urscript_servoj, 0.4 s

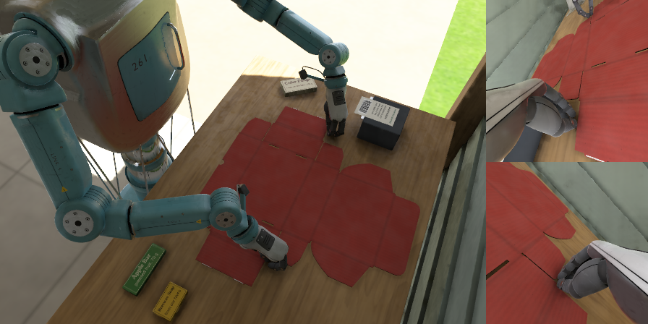R joints 30 27 -38 88 13 -61 38, 538 -208 794, 0 0 -100, 100 -1 0, 0, tips 15 42 123, 21 54 125, 4 55 125. L joints 40 35 -41 70 72 -52 -42, 539 246 794, 1 0 -100, -64 77 0, 2, tips 14 -39 124, 21 -56 125, 4 -57 125. Torso joints 346. Base. Camera 635 -550 1689, -26 52 -81, 90 44 0
servoj([0.5197, 0.4638, -0.6694, 1.5313, 0.2336, -1.0696, 0.6660]) # right
rq_move(255) # right
set_thumb([0.015, 0.042, 0.123]) # right
set_index([0.021, 0.054, 0.125]) # right
set_middle([0.004, 0.055, 0.125]) # right
servoj([0.6943, 0.6185, -0.7218, 1.2153, 1.2519, -0.9083, -0.7386]) # left
rq_move(250) # left
set_thumb([0.014, -0.039, 0.124]) # left
set_index([0.021, -0.056, 0.125]) # left
set_middle([0.004, -0.057, 0.125]) # left
set_torso([0.346])
set_base([0.000, 0.000, 0.0000])

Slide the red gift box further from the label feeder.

servoj([0.4498, 0.4806, -0.6697, 1.6353, 0.1884, -1.1096, 0.7096]) # right
rq_move(241) # right
set_thumb([0.015, 0.037, 0.125]) # right
set_index([0.021, 0.057, 0.126]) # right
set_middle([0.004, 0.056, 0.125]) # right
servoj([0.5969, 0.6984, -0.7127, 1.3736, 1.2266, -0.8878, -0.6603]) # left
rq_move(239) # left
set_thumb([0.016, -0.036, 0.125]) # left
set_index([0.021, -0.056, 0.126]) # left
set_middle([0.004, -0.056, 0.126]) # left
set_base([0.000, 0.000, 0.0001])
